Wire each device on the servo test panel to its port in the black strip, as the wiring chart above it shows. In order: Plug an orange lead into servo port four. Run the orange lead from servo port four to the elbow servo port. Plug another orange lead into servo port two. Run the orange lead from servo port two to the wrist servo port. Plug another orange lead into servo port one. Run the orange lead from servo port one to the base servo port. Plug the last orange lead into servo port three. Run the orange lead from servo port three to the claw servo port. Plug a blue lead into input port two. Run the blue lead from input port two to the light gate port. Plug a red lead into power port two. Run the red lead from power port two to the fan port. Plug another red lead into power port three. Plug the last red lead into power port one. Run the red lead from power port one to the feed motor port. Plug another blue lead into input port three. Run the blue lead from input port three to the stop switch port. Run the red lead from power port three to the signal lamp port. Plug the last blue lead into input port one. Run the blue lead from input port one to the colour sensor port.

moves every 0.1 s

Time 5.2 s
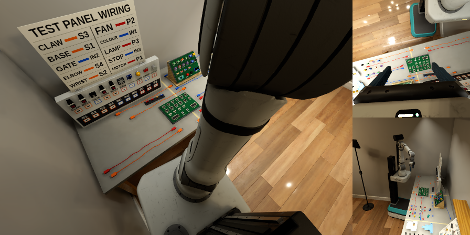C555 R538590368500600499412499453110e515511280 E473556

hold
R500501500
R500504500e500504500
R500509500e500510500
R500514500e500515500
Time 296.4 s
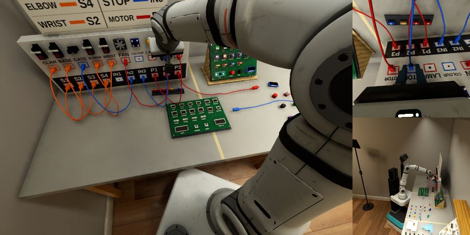C555 R487588385490579560402501482022e535514271 E521556

R502492491501500500500
R506484480501501500500
R519477471501505501500
R532477470500509501500
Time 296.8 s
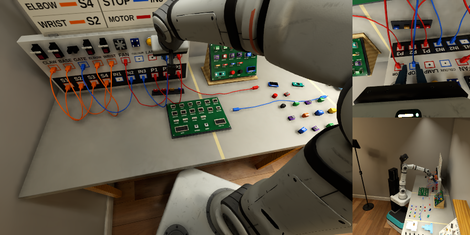C555 R492582376492578562401501486022e539512263 E521556

R546483475500514500500
R553489482500517500500
R558496490500519500500
R560499494500520500500
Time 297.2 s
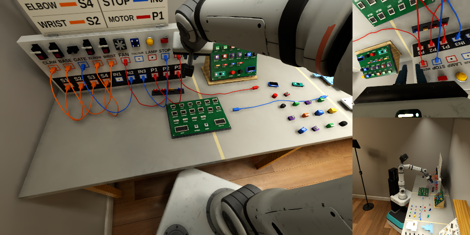C555 R514578370506578562400500510022e546511251 E521556

R560503498500521499500
R560505502500521499500
R560506505500521500500
R560508506500521500500
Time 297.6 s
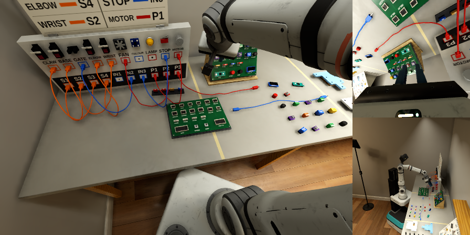C555 R538580370523578558407500537022e546512248 E521556

R559510507500521499500
R559512508500521499500
R559514508500521500500
R558517507500521500500
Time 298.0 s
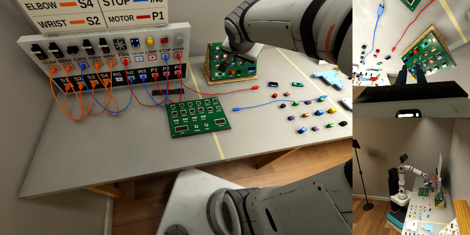C555 R562585373539578549422500562022e545511255 E521556

R556521507500521499500
R554525506500520499500
R550532506500519500500
R543537504501516500500
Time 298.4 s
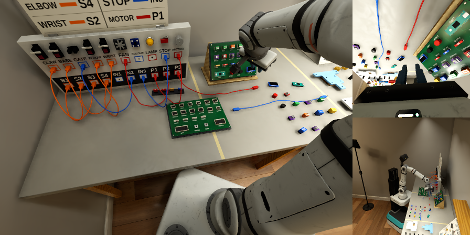C555 R582596375550578536442500581022e546513267 E521556

R529536503500511500500
R515528502500506500500
R505516501
hold
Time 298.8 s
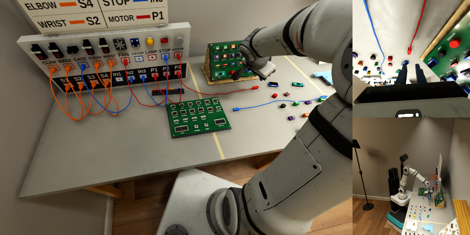C555 R588606376553578532448500586022e548514276 E521556

hold
R500500500
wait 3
R506515503500500500503
R511531505499500500500
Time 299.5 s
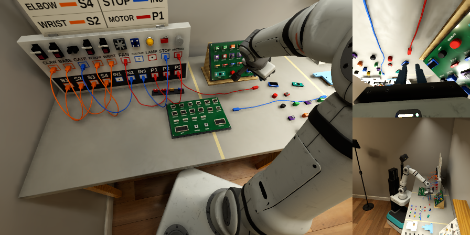C555 R588606376553578533448499585022e548515277 E521556

R511540505
R506537503
R502527501
R501517501
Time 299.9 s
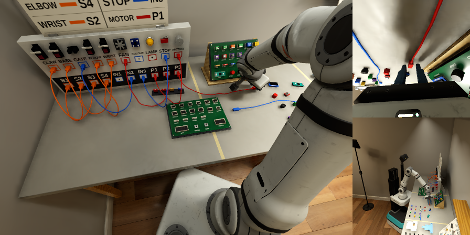C555 R592621378553579532448501585025e550518287 E521556

R500506499
R500502499
hold
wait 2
R500502499500500501475
